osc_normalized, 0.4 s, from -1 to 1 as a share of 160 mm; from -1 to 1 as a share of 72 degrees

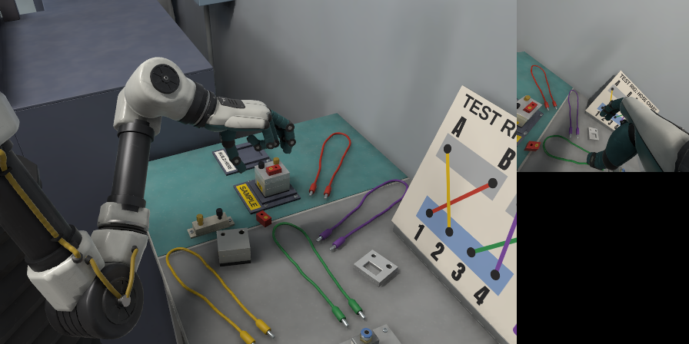R 350 -407 225, 11 -30 -95, 62 -73 30, 68, tips 15 5 125, 23 89 126, 7 88 125, -10 40 66, -22 39 59. Base. Camera -284 -684 717, 72 33 -61, 39 -92 -3

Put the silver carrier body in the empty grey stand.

[0.007, 0.161, -0.099, 0.176, -0.015, -0.058, -0.43, 0.000, 0.000, 0.000, 0.000, 0.000, 0.000, 0.000, 0.000, 0.000, 0.000, 0.000, 0.000, 0.000, 0.000, 0.000, 0.000, 0.000, 0.000]
